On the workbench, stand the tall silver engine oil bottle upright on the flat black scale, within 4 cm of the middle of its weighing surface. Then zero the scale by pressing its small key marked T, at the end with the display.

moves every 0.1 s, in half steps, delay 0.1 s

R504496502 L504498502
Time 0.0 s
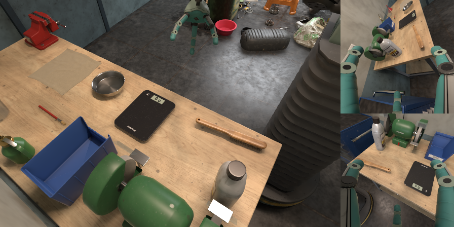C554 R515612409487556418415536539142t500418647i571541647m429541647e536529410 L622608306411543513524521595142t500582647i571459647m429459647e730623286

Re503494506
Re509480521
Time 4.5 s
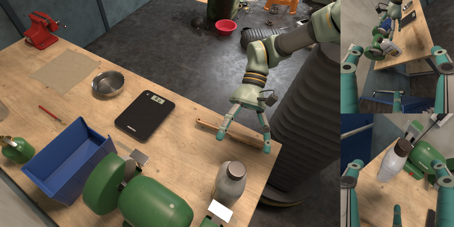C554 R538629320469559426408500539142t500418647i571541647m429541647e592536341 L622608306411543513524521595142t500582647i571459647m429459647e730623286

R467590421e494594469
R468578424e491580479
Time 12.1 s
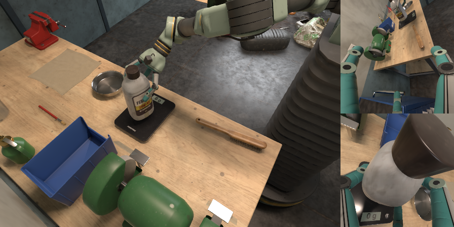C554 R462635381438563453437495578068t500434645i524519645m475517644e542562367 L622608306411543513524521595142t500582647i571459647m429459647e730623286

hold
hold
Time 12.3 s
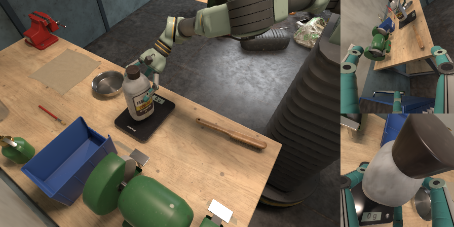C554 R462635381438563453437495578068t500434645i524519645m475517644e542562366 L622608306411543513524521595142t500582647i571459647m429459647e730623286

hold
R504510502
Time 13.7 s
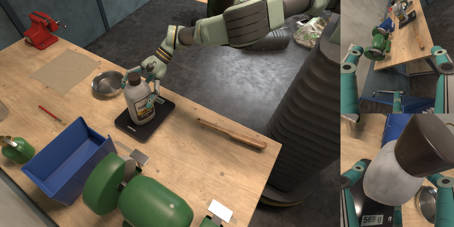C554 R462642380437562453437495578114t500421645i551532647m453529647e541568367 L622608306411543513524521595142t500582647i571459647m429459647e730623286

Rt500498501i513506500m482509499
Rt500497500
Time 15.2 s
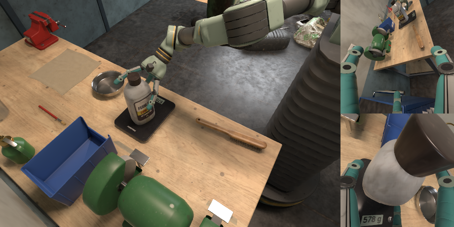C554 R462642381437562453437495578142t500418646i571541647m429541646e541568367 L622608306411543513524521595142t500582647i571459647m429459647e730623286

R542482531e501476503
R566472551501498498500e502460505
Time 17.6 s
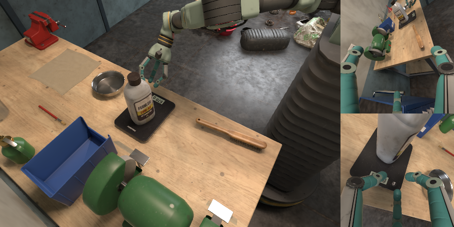C554 R472651404458574448422500563043t500468647i525514647m476514646e530569386 L622608306411543513524521595142t500582647i571459647m429459647e730623286

R480564474m499500500
R483564480
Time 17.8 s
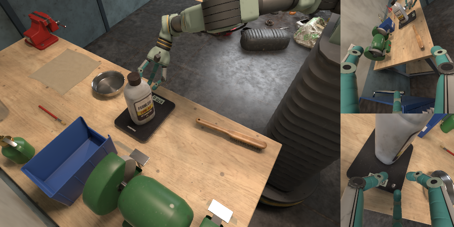C554 R470654402458574448422500562044t500470647i526515647m475515647e530572385 L622608306411543513524521595142t500582647i571459647m429459647e730623286

R490556488
R497542496
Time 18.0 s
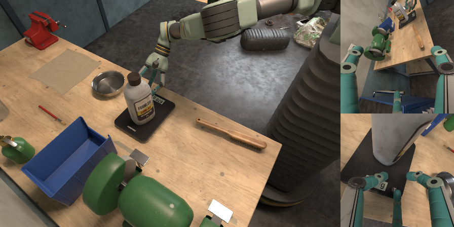C554 R469659400458574448422500562044t500470647i526515647m474515647e530577385 L622608306411543513524521595142t500582647i571459647m429459647e730623286

R502530501
R502516501
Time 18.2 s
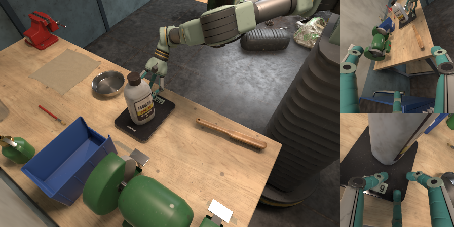C554 R468664399458574448422500562044t500470647i526515647m474515647e530581386 L622608306411543513524521595142t500582647i571459647m429459647e730623286

hold
hold
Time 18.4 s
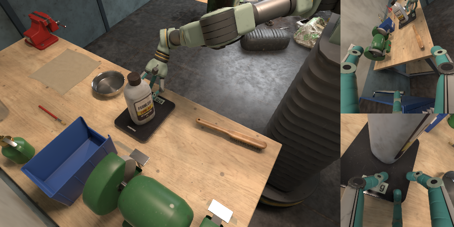C554 R468665400458574448422500563041t500470647i526515647m478514645e530582386 L622608306411543513524521595142t500582647i571459647m429459647e730623286

Rm494501502
Rm493502503 L500498500
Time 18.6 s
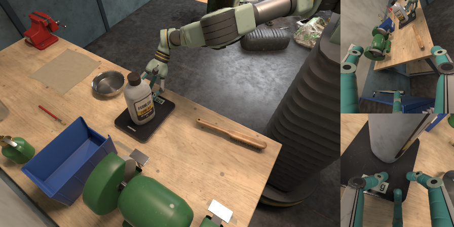C554 R468665400458574448422500563041t500470647i526515647m479514645e530583386 L622608306411543513524521595142t500582647i571459647m429459647e730623286

Rm491502503
R501500498m490502503
R503482499m489502504
R503456504m488502504
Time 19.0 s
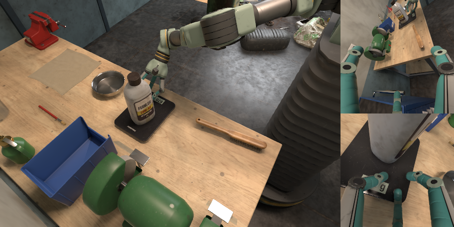C554 R468665400458575448422500563041t500470647i526515647m479514645e530583386 L622608306411543513524521595142t500582647i571459647m429459647e730623286

R505426516m488502503
R507402533t500498500i502501500m490503501
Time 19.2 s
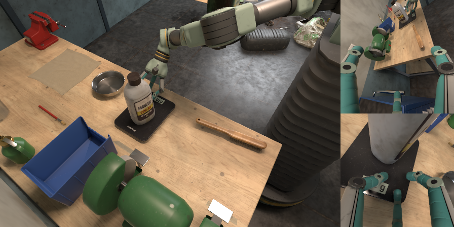C554 R468664399458574448422500563044t500470647i526515647m474515647e530581385 L622608306411543513524521595142t500582647i571459647m429459647e730623286

R509394552t500490500i509505500m493505499
R512396567t500482500i516509500m490508498e489418537
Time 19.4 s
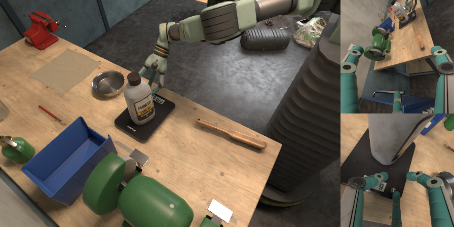C554 R468657401458574448422500563049t500470647i526515647m467516649e530576385 L622608306411543513524521595142t500582647i571459647m429459647e730623286

R512412572t500476500i521512500m485511498
R510426566t500474500i524514500m480513499
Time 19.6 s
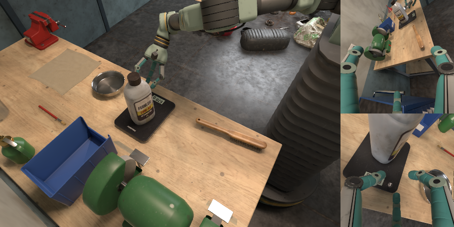C554 R469649405458574448422500563063t500461647i533519647m463520648e529570388 L622608306411543513524521595142t500582647i571459647m429459647e730623286

R507450547t500473499i525514499m477514499
Rt500473500i521512500m480512501
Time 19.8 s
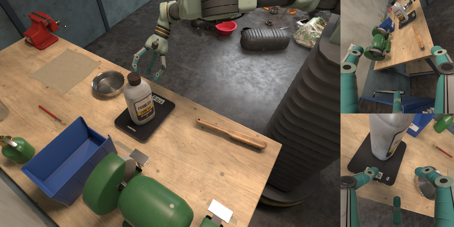C554 R470643411458574448422500563093t500445647i547527648m452527647e529564392 L622608306411543513524521595142t500582647i571459647m429459647e730623286

Rt500483500i517510499m484510499
hold
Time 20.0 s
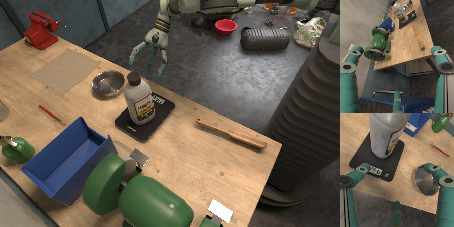C554 R470640414458574448422500563128t500427647i562535647m438535647e528562394 L622608306411543513524521595142t500582647i571459647m429459647e730623286

Rt500497499
Rt500499500
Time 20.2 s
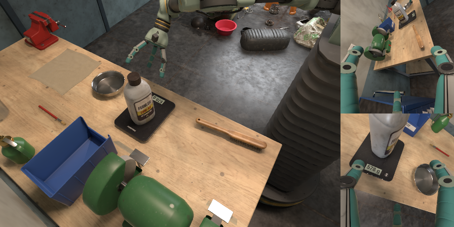C554 R470640414458574448422500563142t500419647i570541647m430540647e528562394 L622608306411543513524521595142t500582647i571459647m429459647e730623286

R504496502
hold
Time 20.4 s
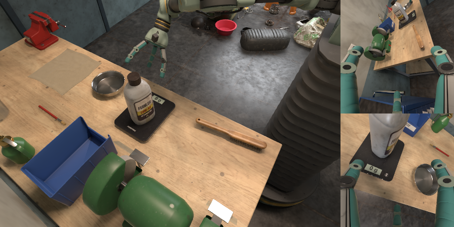C554 R470640414458574448422500563142t500418647i572541647m429541646e528562394 L622608306411543513524521595142t500582647i571459647m429459647e730623286

hold
hold
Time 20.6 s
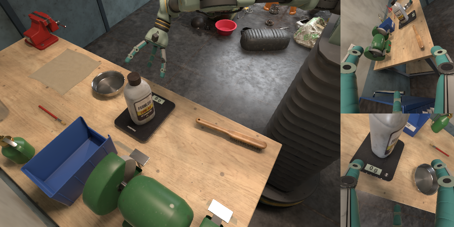C554 R470640414458574448422500563142t500418647i572541647m429541646e528562394 L622608306411543513524521595142t500582647i571459647m429459647e730623286

hold
hold
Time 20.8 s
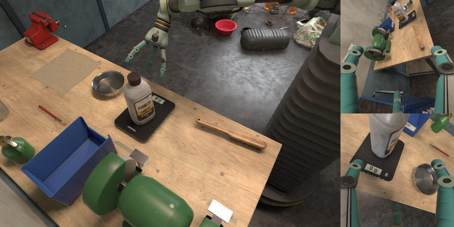C554 R470640414458574448422500563142t500418647i572541647m429541646e528562394 L622608306411543513524521595142t500582647i571459647m429459647e730623286

hold
hold
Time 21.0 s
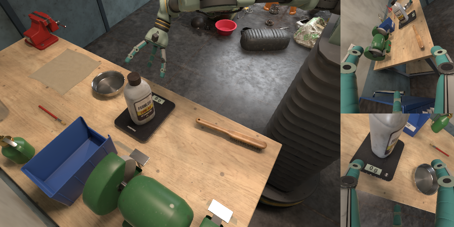C554 R470640414458574448422500563142t500418647i572541647m429541646e528562394 L622608306411543513524521595142t500582647i571459647m429459647e730623286

hold
hold
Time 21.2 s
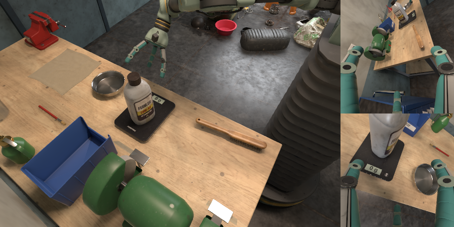C554 R470640414458574448422500563142t500418647i572541647m429541646e528562394 L622608306411543513524521595142t500582647i571459647m429459647e730623286

done
